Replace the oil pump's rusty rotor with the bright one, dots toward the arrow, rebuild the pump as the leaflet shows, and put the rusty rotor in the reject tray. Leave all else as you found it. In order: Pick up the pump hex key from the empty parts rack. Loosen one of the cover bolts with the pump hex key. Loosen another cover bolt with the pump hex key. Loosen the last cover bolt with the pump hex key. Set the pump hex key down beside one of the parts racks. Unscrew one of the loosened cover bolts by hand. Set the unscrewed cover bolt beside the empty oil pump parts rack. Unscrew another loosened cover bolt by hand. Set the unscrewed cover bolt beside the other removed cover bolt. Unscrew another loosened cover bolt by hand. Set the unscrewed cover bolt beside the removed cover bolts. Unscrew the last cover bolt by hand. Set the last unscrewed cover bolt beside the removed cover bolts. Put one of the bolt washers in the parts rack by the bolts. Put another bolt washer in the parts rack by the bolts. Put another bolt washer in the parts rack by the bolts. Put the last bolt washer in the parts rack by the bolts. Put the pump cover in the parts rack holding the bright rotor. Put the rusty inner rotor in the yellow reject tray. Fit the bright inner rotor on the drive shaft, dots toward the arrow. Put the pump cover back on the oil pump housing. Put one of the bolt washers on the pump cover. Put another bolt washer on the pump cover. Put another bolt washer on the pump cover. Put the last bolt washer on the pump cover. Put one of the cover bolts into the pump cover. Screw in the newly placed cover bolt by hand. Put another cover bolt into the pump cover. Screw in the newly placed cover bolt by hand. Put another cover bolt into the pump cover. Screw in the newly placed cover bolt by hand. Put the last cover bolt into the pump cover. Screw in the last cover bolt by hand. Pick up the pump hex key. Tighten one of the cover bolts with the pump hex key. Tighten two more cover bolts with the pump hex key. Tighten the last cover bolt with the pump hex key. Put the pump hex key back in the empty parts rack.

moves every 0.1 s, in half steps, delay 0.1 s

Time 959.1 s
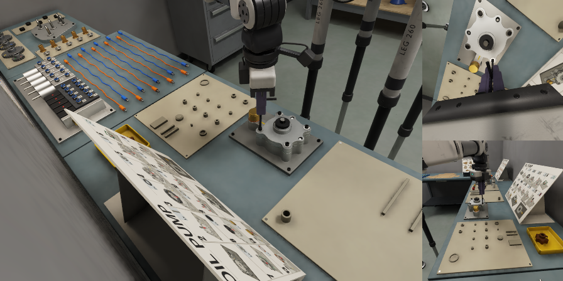C545 R517604375500600502491502400005e491553460

R500504500500516500500
R500504500500516500500
R502504500500514500500
R500504500500510498500
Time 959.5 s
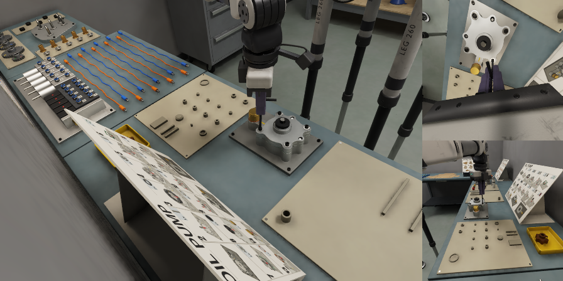C545 R517604375500600502479502402005e491553460

R500504500500508498500
R502504500500506500500
R502504500500506500500
R500504500500506498500
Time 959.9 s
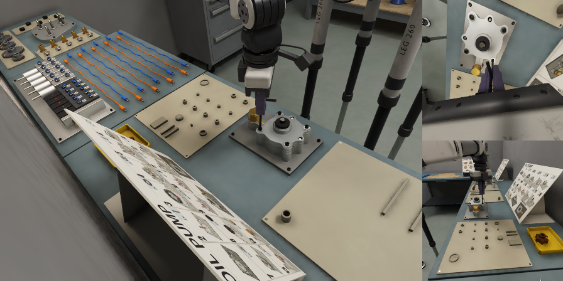C545 R517604375500600502474502403005e491552460

R500500500500498500500
hold
hold
hold
